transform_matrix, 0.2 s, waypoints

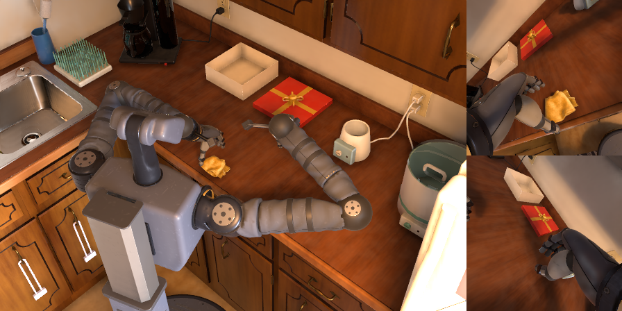R 459 -257 171, 15 3 -99, 96 24 15, 25, tips 15 27 125, 21 67 126, 4 67 125, -13 67 122, -28 69 110. L 398 -32 87, 0 2 -100, -97 25 0, 90, tips 15 6 125, 21 -99 126, 4 -99 125, -13 -100 121, -27 -97 106. Camera -739 -687 1381, 63 32 -71, 40 -91 -5
right matrix: -0.244 0.958 0.149 0.459 0.970 0.242 0.032 -0.257 -0.006 0.152 -0.988 0.171; gripper: 0.025; thumb: 0.015 0.027 0.125; index: 0.021 0.067 0.126; middle: 0.004 0.067 0.125; ring: -0.013 0.067 0.122; little: -0.028 0.069 0.110
left matrix: -0.252 -0.968 0.002 0.398 -0.967 0.252 0.023 -0.032 -0.023 0.003 -1.000 0.087; gripper: 0.090; thumb: 0.015 0.006 0.125; index: 0.021 -0.099 0.126; middle: 0.004 -0.099 0.125; ring: -0.013 -0.100 0.121; little: -0.027 -0.097 0.106

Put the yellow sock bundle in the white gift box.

right matrix: -0.244 0.958 0.149 0.459 0.970 0.242 0.031 -0.257 -0.006 0.152 -0.988 0.172; gripper: 0.026
left matrix: -0.128 -0.992 0.018 0.399 -0.992 0.129 0.005 -0.028 -0.007 -0.017 -1.000 0.086; thumb: 0.015 0.006 0.124; index: 0.021 -0.099 0.125; ring: -0.013 -0.100 0.122; little: -0.028 -0.099 0.105
